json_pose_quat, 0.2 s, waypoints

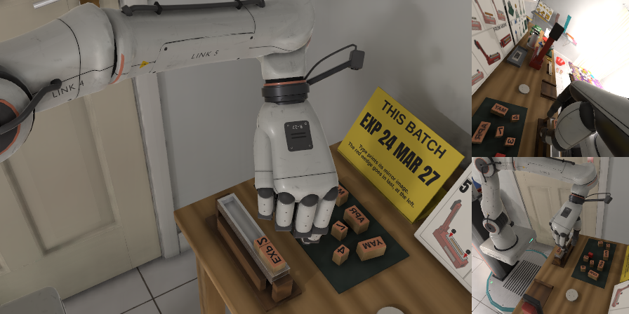R 556 -13 882, -1 0 -100, -31 -95 0, 15, tips 21 41 177, 22 92 178, 9 62 105, -14 57 94, -30 56 84. Base. Camera 228 -416 1528, 33 63 -71, 88 -47 0
{"arm": {"position": [0.556, -0.013, 0.882], "rotation": [0.001, 0.987, -0.159, -0.004], "gripper": 0.015, "thumb": [0.021, 0.041, 0.177], "index": [0.022, 0.092, 0.178], "middle": [0.009, 0.062, 0.105], "ring": [-0.014, 0.057, 0.094], "little": [-0.030, 0.056, 0.084]}, "base": [0.000, 0.000, 0.000]}

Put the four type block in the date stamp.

{"arm": {"position": [0.562, -0.015, 0.883], "rotation": [-0.001, 0.997, -0.081, 0.001], "gripper": 0.014}}
